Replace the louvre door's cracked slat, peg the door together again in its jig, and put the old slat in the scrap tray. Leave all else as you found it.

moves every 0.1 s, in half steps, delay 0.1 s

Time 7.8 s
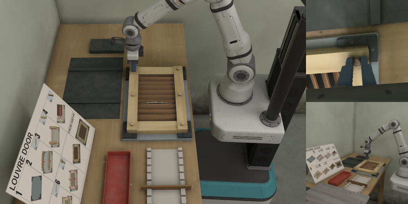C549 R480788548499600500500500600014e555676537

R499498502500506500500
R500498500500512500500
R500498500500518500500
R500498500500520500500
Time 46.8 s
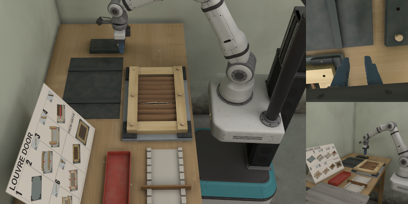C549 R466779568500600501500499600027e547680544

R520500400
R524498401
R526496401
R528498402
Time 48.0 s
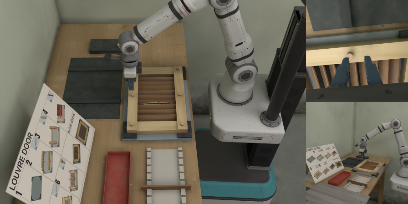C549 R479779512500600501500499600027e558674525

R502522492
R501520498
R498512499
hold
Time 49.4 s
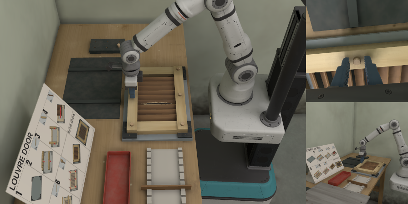C549 R479787509500600500500500600027e554676523

R500504500
hold
hold
hold
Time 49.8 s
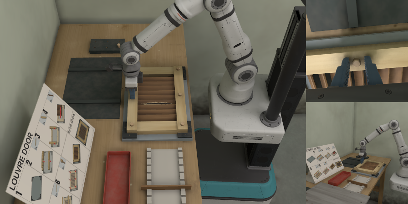C549 R480789509500600500499500600027e554676523

R500498500500500500474
R500500500
hold
hold
R500500500
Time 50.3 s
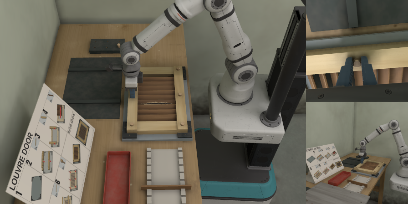C549 R480789509500600500499500600014e554676523

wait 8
R500498500
R501496498500502500500
R501496498500516500500
R501494498500536500500
R500494500500560500500
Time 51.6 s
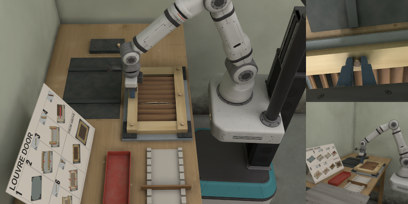C549 R480789509500600500503500600014e554676523

R500494500499576502500
R500494500499584502500
R500494500500588500500
R500494500500588500500
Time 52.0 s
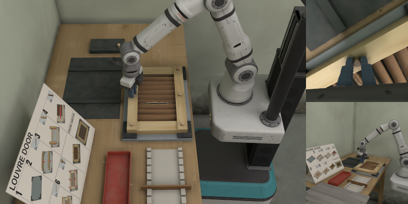C549 R480788509500600501549500587014e554676523

R500496500500588500500
R500496500499588502500
R500496500499588502500
R499496502500588500500
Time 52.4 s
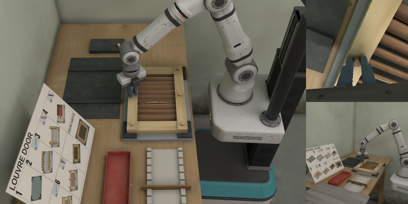C549 R480788509500600501590499543014e554676523

R499496502500584500500
R499496502500570500500
R499496502499550502500
R499496502499510502500
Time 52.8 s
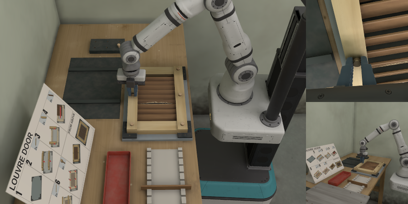C549 R480788509501600500599499488014e554676523

R498498499502472501500
R498498499502438501500
R498498499500416500500
R498498499498404501500
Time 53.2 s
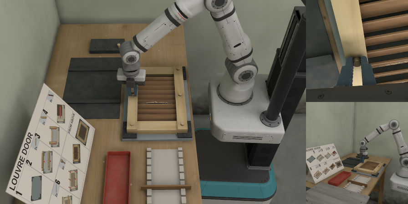C549 R480788509501600501600499499014e554676523

R500498500499402502500
R500496500499404502500
R500496500500404500500
R500496500500404500500
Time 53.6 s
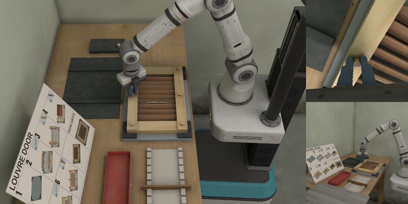C549 R480788509500600501580500560014e555676523

R500496500500404500500
R500496500500404500500
R500496500500404500500
R500496500500404500500
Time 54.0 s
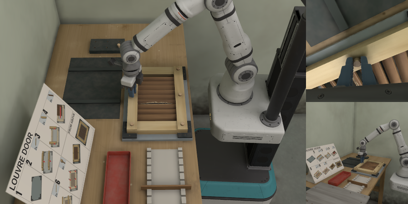C549 R480787509500600500526500597014e554676523

R500494500500404500500
R500494500500404500500
R499494502500404500500
R499496502499404502500
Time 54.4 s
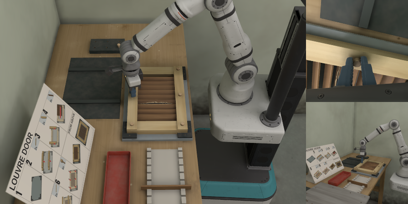C549 R479787509500600500460500592014e555676523

R500496500499404502500
R500496500502404501500
R500496500502404501500
R500496500500404500500
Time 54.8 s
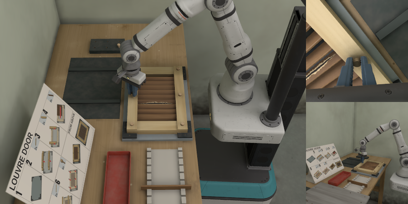C549 R479787509500600500412500547014e555676523

R500496500500408500500
R500498500500422500500
R500498500500442500500
R500498500499468502500
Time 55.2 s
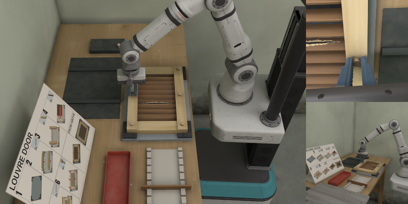C549 R479787509500600500401500487014e555676523

hold
hold
hold
R500498500500518500500
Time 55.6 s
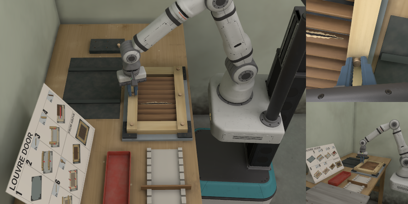C549 R479787509500600499404500473014e555676523

R499496502500540500500
R500496500500566500500
R500494500500584500500
R498494499500594500500
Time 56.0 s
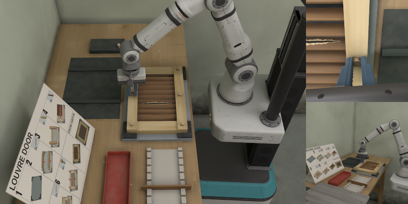C549 R479787509500600499400500498014e555676523

R499494498500596500500
R499494498500596500500
R501494498499596502500
R500494500499596502500
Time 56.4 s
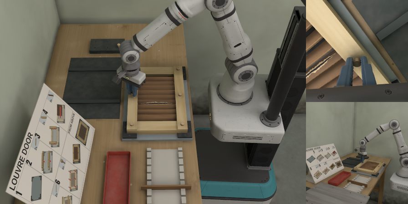C549 R479786509500600500420500559014e555676523

R500496500500596500500
R500496500500596500500
R500496500500596500500
R500494500499596502500
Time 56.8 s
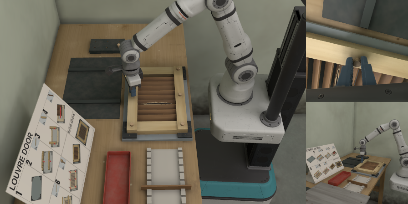C549 R479786509500600501474499596014e555675523

R500496500498594499500
R500496500500594500500
R501496498500596500500
R501496498499596502500
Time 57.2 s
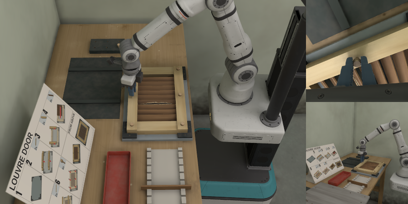C549 R479785509500600501538499592014e555675523

R501496498499596502500
R501496498500596500500
R501498498498596499500
R501498498498596501500
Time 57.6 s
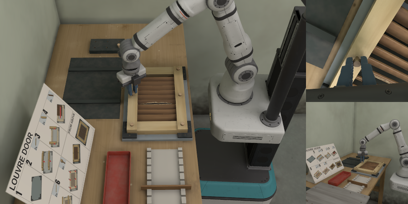C549 R480785509500600501587499548014e556675523

R500496500499592502500
R500496500500576500500
R502498501500554500500
R502498501500516500500
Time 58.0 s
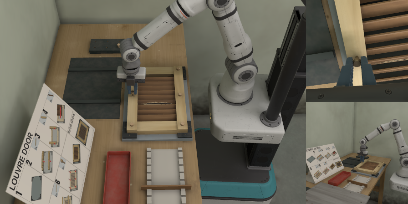C549 R480784509501600501599500489014e556675523

R502498501500478500500
R500498500500442500500
R500498500500422500500
R500498500500414500500
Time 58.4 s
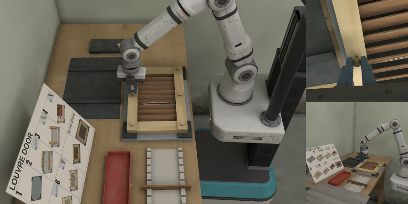C549 R480784509500600501600500497014e556675523

R500496500500412500500
R500496500500412500500
R499498502500412500500
R499498502500414500500
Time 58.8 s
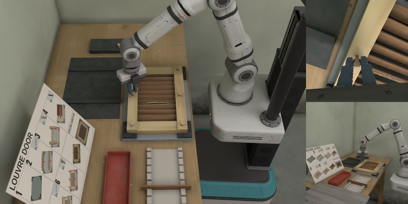C549 R480783509500600501584500555014e557675523

R500498500501414498500
R501496498500412500500
R502496499500414500500
R502496501500430500500
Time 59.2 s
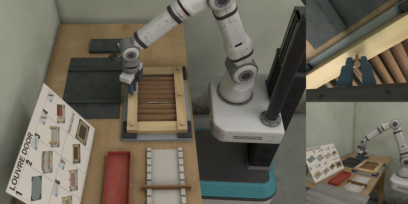C549 R480783509500600500538500593014e557675524

R502498501500448500500
R500498500500472500500
hold
R500498500500498500500
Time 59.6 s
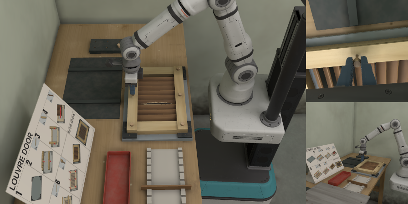C549 R480783509499600500500500600014e557675524

hold
hold
R500494500
R500486500
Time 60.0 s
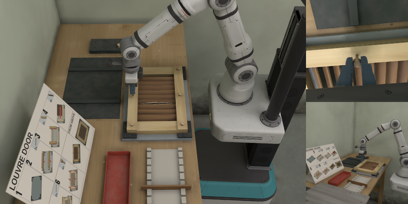C549 R480783509499600500499500600014e557675524

R500476500
R499470502
R499468510
R496470522
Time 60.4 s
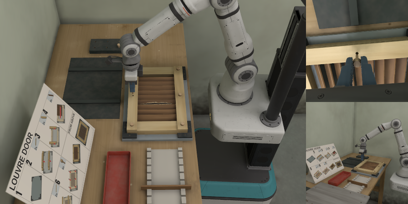C549 R480778509499600500499500600014e559674524

R490480543
R486492565
R484504585
R483506597
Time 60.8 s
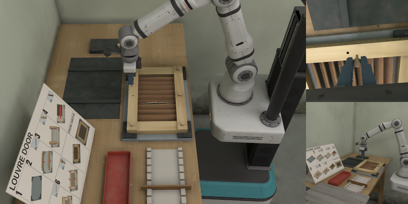C549 R478774517499600500499500600014e560673527

R482504603
R479502604
R478502602
R476502601
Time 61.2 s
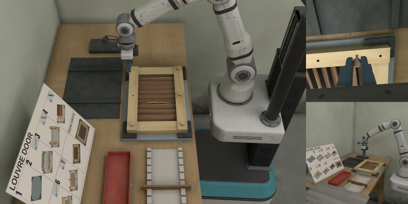C549 R474775537500600499499501600014e557674533

R476500599
R478498600
R482500601
R484502601
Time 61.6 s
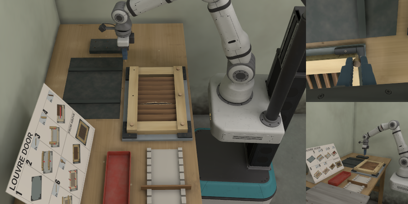C549 R470775557500600499499501600014e552677540

R482502601
R480502600
R478504600
R479508596
